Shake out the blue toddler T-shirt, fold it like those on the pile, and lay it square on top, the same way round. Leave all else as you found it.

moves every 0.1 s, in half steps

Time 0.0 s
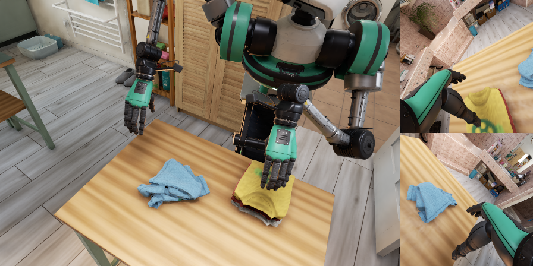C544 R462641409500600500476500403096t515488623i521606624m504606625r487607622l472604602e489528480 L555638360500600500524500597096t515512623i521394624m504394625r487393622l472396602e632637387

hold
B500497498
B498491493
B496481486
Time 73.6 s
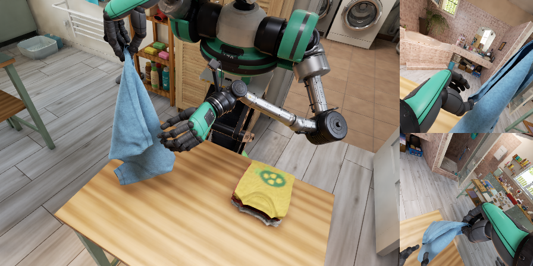C544 R465563374494600500400494493000t516545622i522557626m504555624r488550622l472553609e463540453 L483610365409542494500514599031t515475624i521429625m504427625r487427622l472425610e606626391

L502500501
hold
hold
hold
L492502503t500502500i500498500m500499500r500498500l500499500
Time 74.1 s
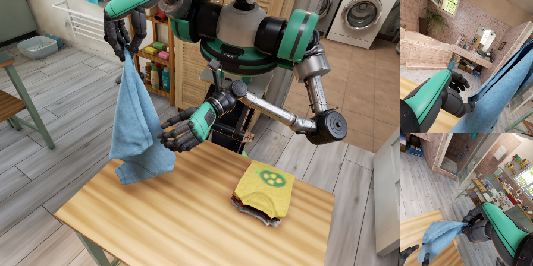C544 R465563374494600500400494493000t516545622i522557626m504555624r488550622l472553609e463540453 L483610365409542494500514599035t515478624i521428625m504428625r487427622l472425610e606626392

L485506505t500503500i500497500m500497500r500497500l500497500
L479508509t500503500
L479508509
L479508503
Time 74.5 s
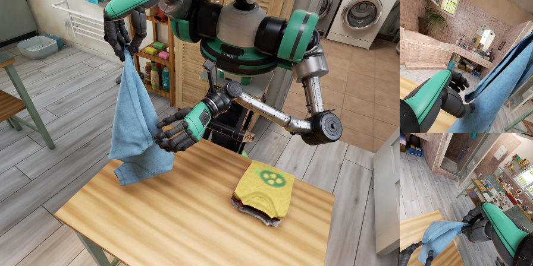C544 R465563374494600500400494493000t516545622i522557626m504555624r488550622l472553609e463540453 L479612366409542494500514599041t515481624i521425625m504425625r487425622l472422610e602628392

L477510496e481500497
L474512496
L473512495
L474512493
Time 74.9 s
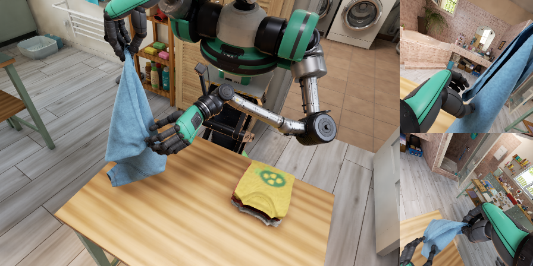C544 R465563374494600500400494493000t516545622i522557626m504555624r488550622l472553609e463540453 L474614365409542494500514599041t515481624i521425625m504425625r487424622l472422610e598629392

L477510493
L477510493
L478508492
L485504495
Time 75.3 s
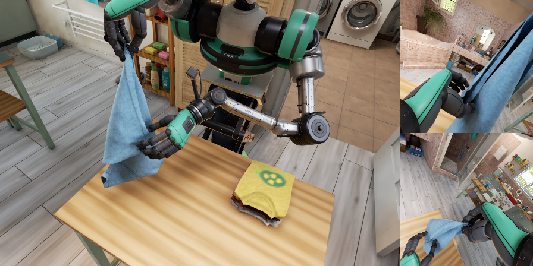C544 R465563374494600500400494493000t516545622i522557626m504555624r488550622l472553609e463540453 L469617363409542494500514599041t515481624i521425625m504425625r487424622l472422610e593630392

hold
hold
hold
hold
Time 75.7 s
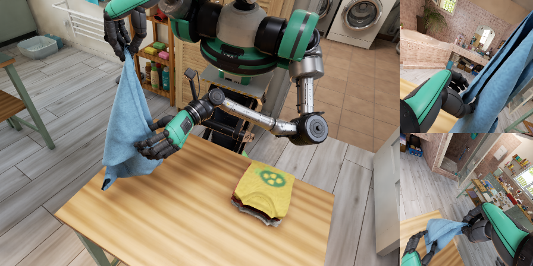C544 R465563374494600500400494493000t516545622i522557626m504555624r488550622l472553609e463540453 L469617363409542494500514599041t515481624i521425625m504425625r487424622l472422610e592630392

hold
hold
hold
hold
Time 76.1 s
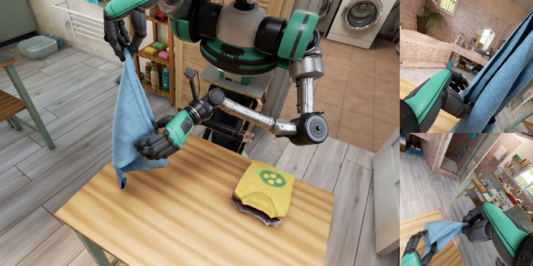C544 R465563374494600500400494493000t516545622i522557626m504555624r488550622l472553609e463540453 L469617363409542494500514599041t515481624i521425625m504425625r487424622l472422610e592630392

hold
hold
hold
hold
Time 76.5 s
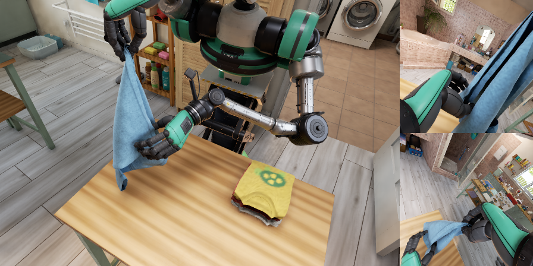C544 R465563374494600500400494493000t516545622i522557626m504555624r488550622l472553609e463540453 L469617363409542494500514599041t515481624i521425625m504425625r487424622l472422610e593630392

hold
hold
hold
hold
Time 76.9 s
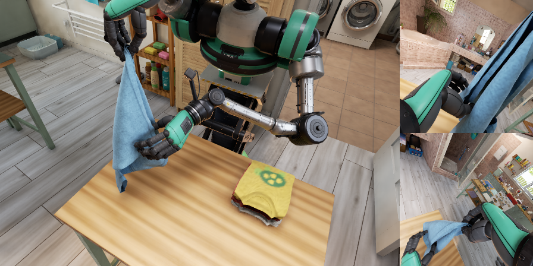C544 R465563374494600500400494493000t516545622i522557626m504555624r488550622l472553609e463540453 L469617363409542494500514599041t515481624i521425625m504425625r487424622l472422610e593630392

hold
hold
hold
hold
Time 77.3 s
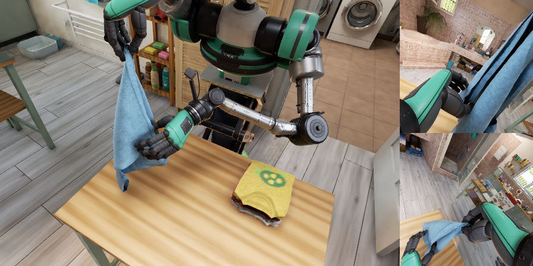C544 R465563374494600500400494493000t516545622i522557626m504555624r488550622l472553609e463540453 L469617363409542494500514599041t515481624i521425625m504425625r487424622l472422610e593630392

hold
hold
hold
hold
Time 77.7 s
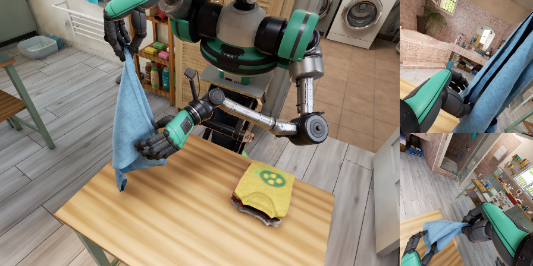C544 R465563374494600500400494493000t516545622i522557626m504555624r488550622l472553609e463540453 L469617363409542494500514599041t515481624i521425625m504425625r487424622l472422610e593630392

hold
hold
hold
hold
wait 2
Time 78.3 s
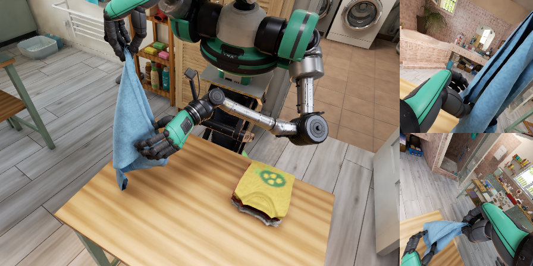C544 R465563374494600500400494493000t516545622i522557626m504555624r488550622l472553609e463540453 L469617363409542494500514599041t515481624i521425625m504425625r487424622l472422610e593630392

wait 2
Lt500499500r500501500l500499500
L501498498i500501500m500501500r500504500l500504500
Lt501490499i500504500m500502500r500505500l500506500
L503498500t502480496i500509499m500505499
L503498500t502474493i499513498m500507499r500503500
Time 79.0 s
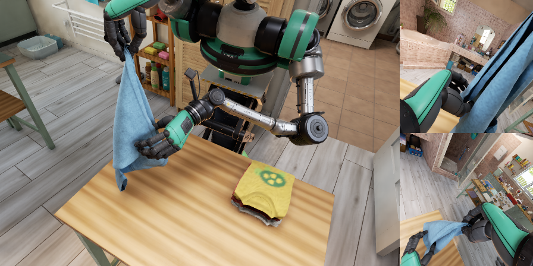C544 R465563374494600500400494493000t516545622i522557626m504555624r488550622l472553609e463540453 L469617363409542494500514599030t516473623i521429625m504427625r487429622l472427610e593630392

L504498501t502479493i499512497m500508498r500504500l500504500
L504498501t501487496i500510498m500507499r500505500l500505500
L504498501t500493498i500507498m500506499r500506500l500506500
L503496500i500505499m500504500l500505500
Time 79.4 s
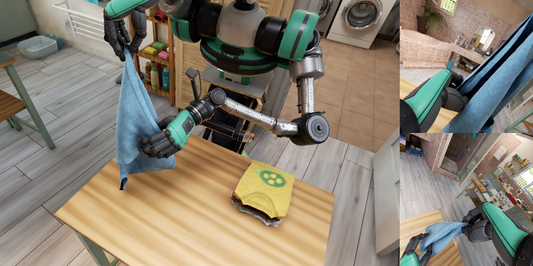C544 R465563374494600500400494493000t516545622i522557626m504555624r488550622l472553609e463540453 L470616363409542494500514599001t517454618i521440623m504436623r487434622l472432610e593630392

L503496500t500494499i500507499m500504500r500505500l500504500
L503498500t500494498i500507498m500503500l500503500
Lt500493498i500508498m500504500r500503500l500503500
Lt500491496i499510497m500504499r500503500l500504500
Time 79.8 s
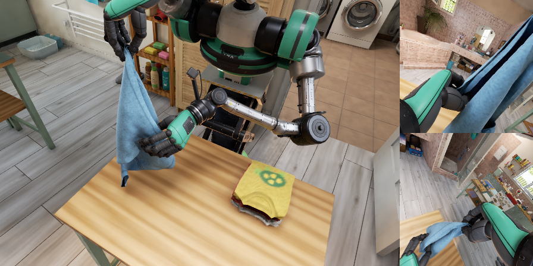C544 R465563374494600500400494493000t516545622i522557626m504555624r488550622l472553609e463540453 L470616363409542494500514599000t517453619i521440624m504439624r487439622l472437610e594630392

hold
Lt500490496m500504499r500503500l500503500
Li500511496
hold
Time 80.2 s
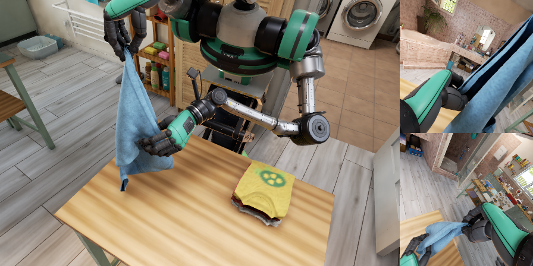C544 R465563374494600500400494493000t516545622i522557626m504555624r488550622l472553609e463540453 L470616363409542494500514599000t517453619i520440624m504441623r487442622l472440610e594630392

Li500512496m501503499r500502500l500501500
Lt501489495m501504499
hold
Ll500501500
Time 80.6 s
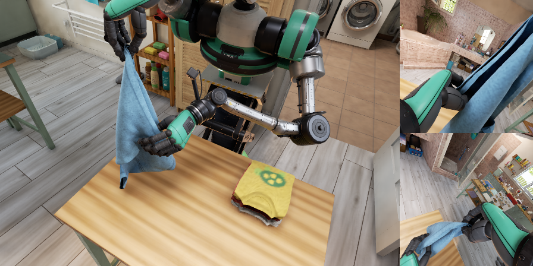C544 R465563374494600500400494493000t516545622i522557626m504555624r488550622l472553609e463540453 L470616363409542494500514599000t517453620i521440625m504442624r487444622l472441610e594630392

Li500513496
Lt500488495r500501500
Lm500504499l500501500
hold
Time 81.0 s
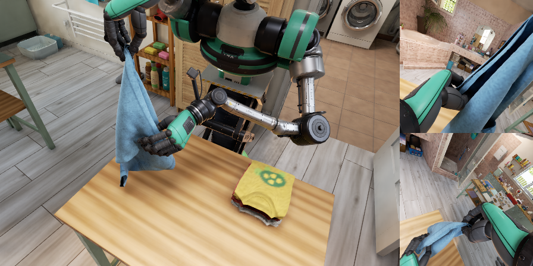C544 R465563374494600500400494493000t516545622i522557626m504555624r488550622l472553609e463540453 L470616363409542494500514599000t518453620i522440625m505442624r487445622l472442610e594630392

Lt500487494i499513495m500505498r500501500l500502500
Li498514495
hold
hold
hold
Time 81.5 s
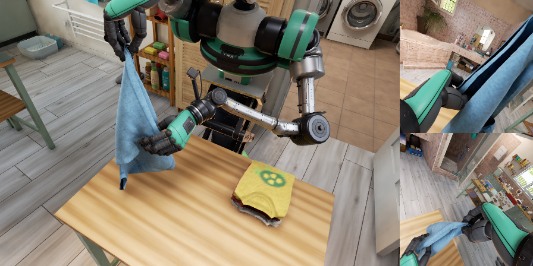C544 R465563374494600500400494493000t516545622i522557626m504555624r488550622l472553609e463540453 L470616363409542494500514599000t517453620i520441625m504443624r487446622l472444610e594630392

R498502506497490503500e487488518 L514490499494502489500t501486494i500514495r500501500
R495506512498480506500e476480537 L527480497489504480500
R493508518498474509500e472476547 L531472498486504477500
R491508519498472509500e472478547 L527472499486506477500
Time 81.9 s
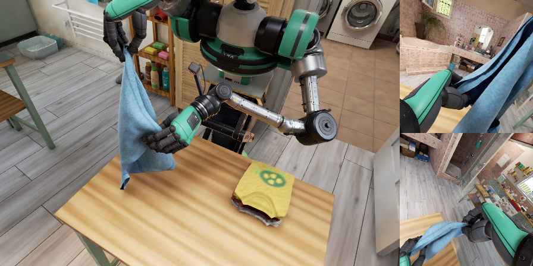C544 R464564376491600497402490481000t516545622i522557626m504555624r488550622l472553609e459536458 L475613362414551493504520598000t517453621i521440626m504443624r487446622l472444610e597625389

R491508516496472507500e469486545 L527472497487506475500m500505498l501501500
R493508515496474507500e467494541 L527472497487504475500
R493510515498474509500 L528476498487504475500i499515494
R493508515498474509500 L530474499487504475500
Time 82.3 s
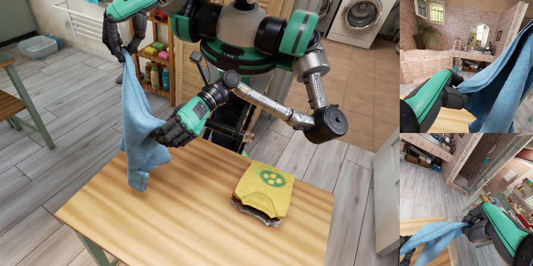C544 R462566379486599493408484463000t516545622i522557626m504555624r488550622l472553609e453535467 L480608362424564490512528595000t517453621i521440626m504444624r487446622l473445610e600617385

R493510515496474507500 L530474496487506475500
R491510516496474507500 L530474496487506475500e513458485
R491508516496472507500 L527474497486504477500e512458486
R491506513496472507500e463518534 L527472497486504477500
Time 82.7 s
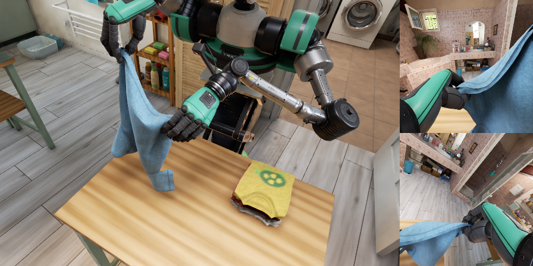C544 R460568382482598488418478447000t516545622i522557626m504555624r488550622l472553609e445536474 L487604361435575486520535592000t517453621i520440626m504444624r487446622l473445610e602609382

R494508513495474506500 L526466501486506477500
R497510513495474506500 L524460505487506478500
R498510514493474505500 L523456510489506480500
R495510515492474506500 L522456511489506480500
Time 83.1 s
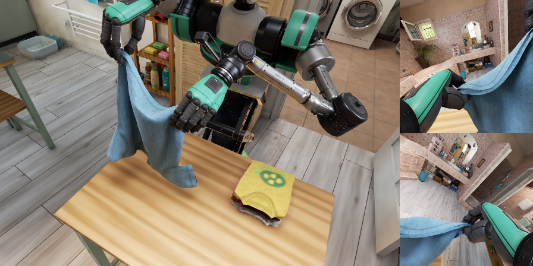C544 R459570384480596480431472433000t516545622i522557626m504555624r488550622l472553609e438541481 L493596362447583481530539587000t517453621i520440626m504444624r487446622l473445610e603602380

R494510516492474506500 L521454510487506478500
R494510516493474505500 L521454510487506478500
R495510515493472505500 L521456510486506480500
R497512513493472505500 L521458510487506481500
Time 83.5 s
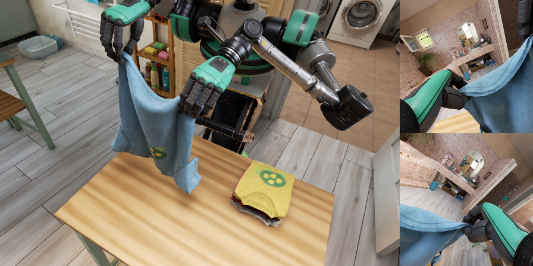C544 R458572386481594471446466423000t516545622i522557626m504555624r488550622l472553609e432547490 L497588363459588475539542582000t517453621i520440626m504444624r487446622l473445610e602595378

R498510514493474505500 L522458508489508480500
R497510516493474505500e480528544 L525456508487508478500
R495510515493474505500 L523454510487506478500
R495510515492474503500 L521458510487506481500
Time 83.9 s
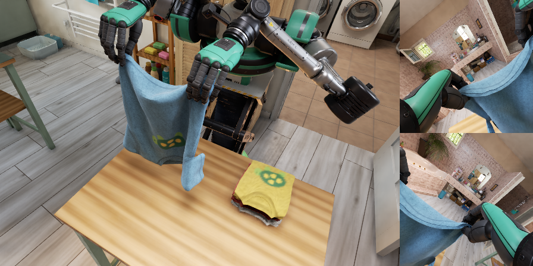C544 R457575389484592463463460416000t516545622i522557626m504555624r488550622l472553609e427553498 L503579365471590469550542576000t517453621i520440626m504444624r487446622l473445610e601588378

R499506510495484503500 L510472506492504488500
hold
R501500498
hold
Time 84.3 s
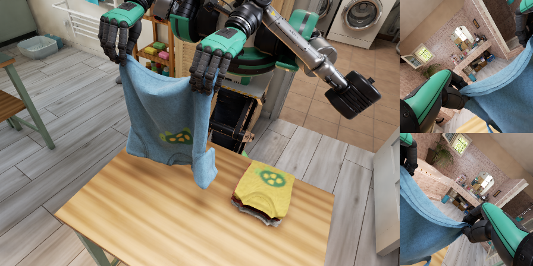C544 R457575390485590460469457415000t516545622i522557626m504555624r488550622l472553609e426556502 L504575366475591466553542573000t517453621i520440626m504444624r487446622l473445610e600585377

hold
hold
hold
hold
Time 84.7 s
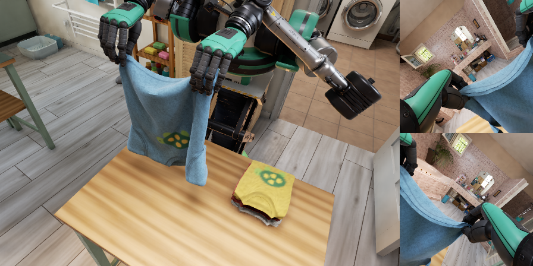C544 R457575390485590460469457415000t516545622i522557626m504555624r488550622l472553609e426556502 L504576366475591466553542574000t517453621i520440626m504444624r487446622l473445610e600585377

hold
hold
hold
L502498501
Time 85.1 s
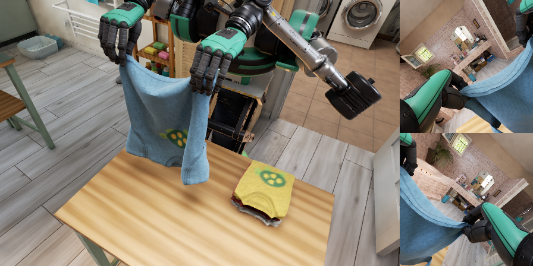C544 R457575390485590460469457415000t516545622i522557626m504555624r488550622l472553609e426556502 L504576366475591466553542574000t517453621i520440626m504444624r487446622l473445610e600585377

hold
hold
hold
hold
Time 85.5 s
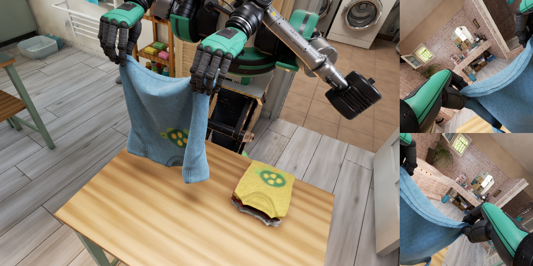C544 R457575390485590460469457415000t516545622i522557626m504555624r488550622l472553609e426556502 L504575366475591466553542574000t517453621i520440626m504444624r487446622l473445610e600585377

hold
hold
hold
hold
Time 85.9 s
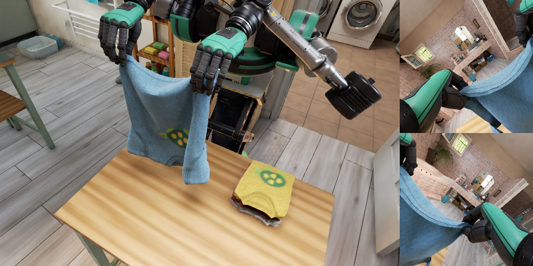C544 R457575390485590460469457415000t516545622i522557626m504555624r488550622l472553609e426556502 L504575366475591466553542574000t517453621i520440626m504444624r487446622l473445610e600585377

hold
hold
hold
hold
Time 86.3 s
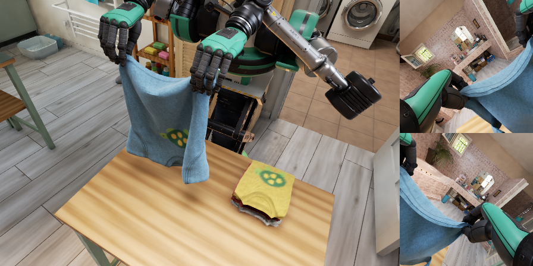C544 R457575390485590460469457415000t516545622i522557626m504555624r488550622l472553609e426556502 L504575366475591466553542574000t517453621i520440626m504444624r487446622l473445610e600585377

hold
hold
hold
hold
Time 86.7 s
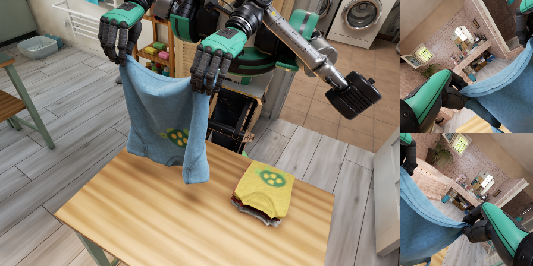C544 R457575390485590460469457415000t516545622i522557626m504555624r488550622l472553609e426556502 L504575366475591466553542574000t517453621i520440626m504444624r487446622l473445610e600585377

hold
hold
hold
hold
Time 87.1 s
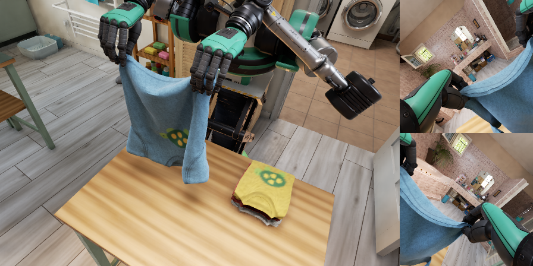C544 R457575390485590460469457415000t516545622i522557626m504555624r488550622l472553609e426556502 L504575366475591466553542574000t517453621i520440626m504444624r487446622l473445610e600585377

hold
hold
hold
hold
hold
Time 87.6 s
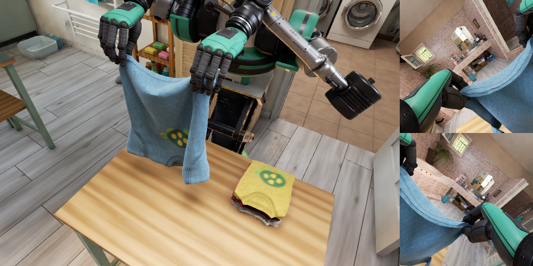C544 R457575390485590460469457415000t516545622i522557626m504555624r488550622l472553609e426556502 L504575366475591466553542574000t517453621i520440626m504444624r487446622l473445610e600585377

hold
hold
hold
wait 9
R496492502504500498500 L503496497504500498500e502488501
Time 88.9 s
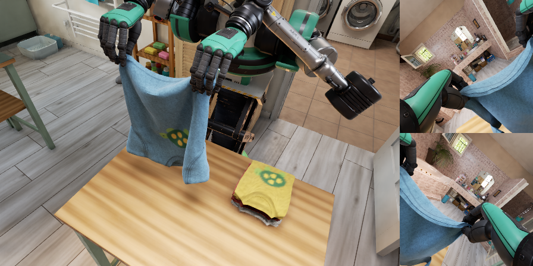C544 R457575390485591460469458415000t516545622i522557626m504555624r488550622l472553609e426556502 L504575366475591466553542574000t517453621i520440626m504444624r487446622l473445610e600585377

R490486505508500497500 L505494497507500495500
R488482505511500496500 L507494495508500494500
R490486505511500496500 L505496497509500492500
R490486505511500496500 L505494497509500492500
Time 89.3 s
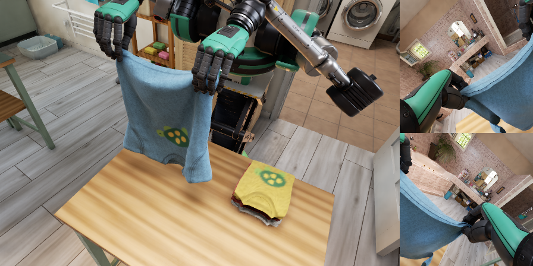C544 R455573391488594467468465412000t516545622i522557626m504555624r488550622l472553609e426555501 L505575365480594472555535576000t517453621i520440626m504444624r487446622l473445610e600583378

R489486504510500495500 L505492497508500494500
R492490503 L504496498505500497500
hold
hold
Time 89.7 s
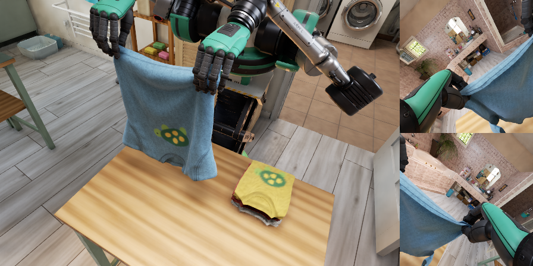C544 R454571392489595470467469411000t516545622i522557626m504555624r488550622l472553609e426554501 L506574365482595475556531577000t517453621i520440626m504444624r487446622l473445610e599582377

L500498500
R500498500
hold
hold
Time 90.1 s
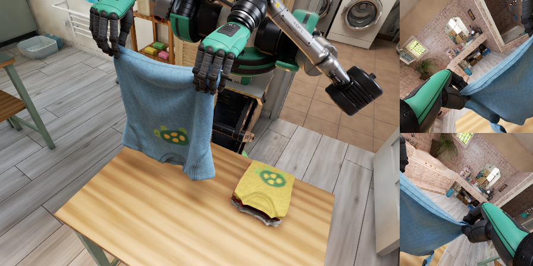C544 R454571392489595470467469411000t516545622i522557626m504555624r488550622l472553609e427554501 L506574365482595475556531577000t517453621i520440626m504444624r487446622l473445610e599582377

hold
hold
hold
hold
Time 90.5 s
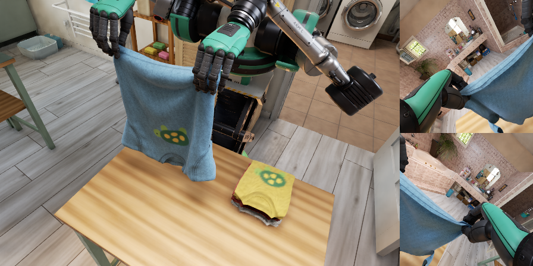C544 R454571392489595470467469411000t516545622i522557626m504555624r488550622l472553609e427554501 L506574365482595475556531577000t517453621i520440626m504444624r487446622l473445610e599582377

hold
R492458493 L499458489
R485414484e517468480 L497416476
R481382470e529450467 L490384465
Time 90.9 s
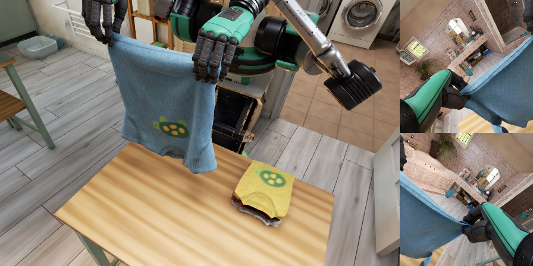C544 R452560389490595471467469411000t516545622i522557626m504555624r488550622l472552609e428551499 L505563361482595475556531577000t517453621i520440626m504444624r487446622l473445610e596578377

R483384464e532450457 L487386460
R490422475 L490422472
R498484496 L498482496
R518578531 L514576533
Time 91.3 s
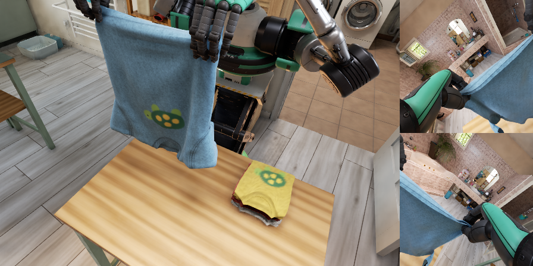C544 R450549386489595471467469411000t516545622i522557626m504555624r488550622l472553609e432545493 L504552358482595475556531577000t517452621i520440626m504444624r487446622l473445610e590569379

R535648560e462560562 L527646566
R532630554e471550555 L526630562
R516554524 L514554530
R490448478 L490446478
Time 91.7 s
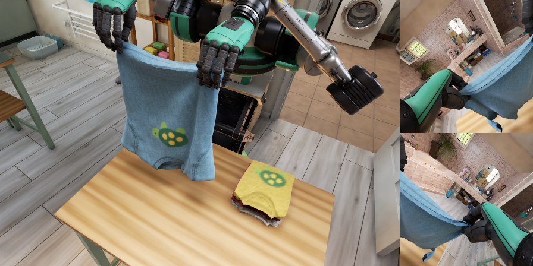C544 R455569394489595470467468411000t516545622i522557626m504555624r488550622l472552609e427553503 L508571367481595475556532577000t517453621i520440626m504444624r487447622l473445610e599581378

R469366438 L471364435e439422506
R468358436 L468356436e440412511
R485422466 L485422466e468450509
R505518512 L508520509
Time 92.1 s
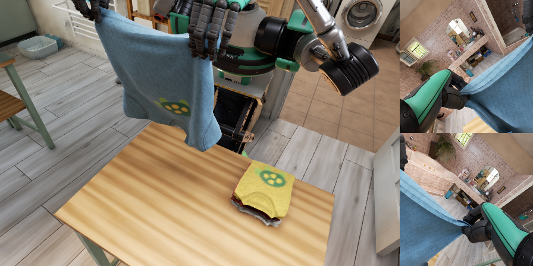C544 R450548384490595471467469411000t516545622i522557626m504555624r488550622l472552609e433544492 L503550357482595476556530577000t517452621i520440626m504444624r487446622l473445610e589568379

R524608558499500502500e467546559 L532610552
R532650576e461564572 L542648568
R525600551 L529600546
R510534516 L511534515
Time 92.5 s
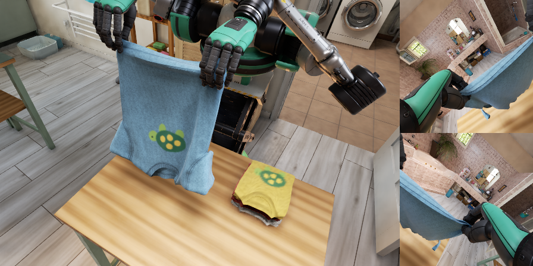C544 R455569395489595470468468411000t516545622i522557626m504555624r488550622l472552609e427554503 L509572367481595474555532577000t517452621i520440626m504444624r487447622l473445610e601581378

R497504495 L498504496
R492500491 L494502492
L494500495
R500498500
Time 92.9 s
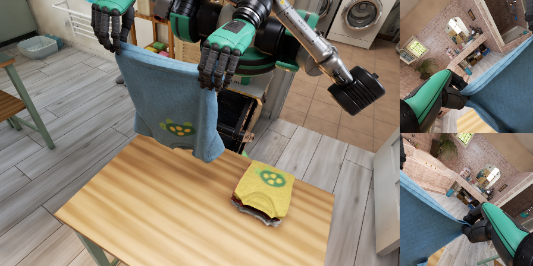C544 R454570394489595471468469411000t516545622i522557626m504555624r488550622l472552609e427554503 L508573365482595475556531577000t517452621i520440626m504444624r487447622l473445610e600581378

hold
hold
hold
hold
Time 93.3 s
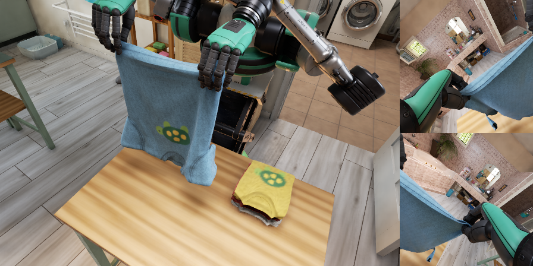C544 R455570394489595471468469411000t516545622i522557626m504555624r488550622l472552609e427554503 L509572366482595475556531577000t517452621i520440626m504444624r487447622l473445610e600581378

hold
hold
hold
hold
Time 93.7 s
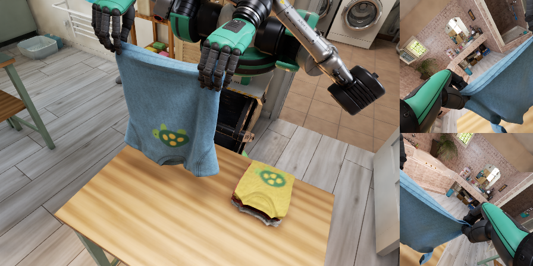C544 R455570394489595471468469411000t516545622i522557626m504555624r488550622l472552609e427554503 L509572366482595475556531577000t517452621i520440626m504444624r487447622l473445610e600581378

hold
hold
hold
hold
